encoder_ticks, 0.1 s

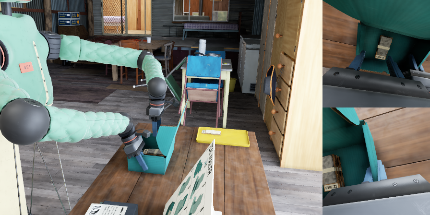R joints 80 38 -109 118 -139 71 -88, 696 -77 28, 47 2 -88, 4 -100 0, 9. L joints 77 40 -89 111 77 -86 74, 700 97 119, 0 0 -100, 4 -100 0, 62. Torso joints 723. Base. Camera 1017 -1161 646, -22 93 -30, 97 23 1
2959,2477,808,3389,463,2855,1048,9,2920,2500,1034,3312,2926,1066,2888,62,723,0,0,2048

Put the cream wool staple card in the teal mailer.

2958,2476,807,3388,461,2854,1047,0,2923,2561,1035,3325,2934,1075,2838,62,722,0,0,2048
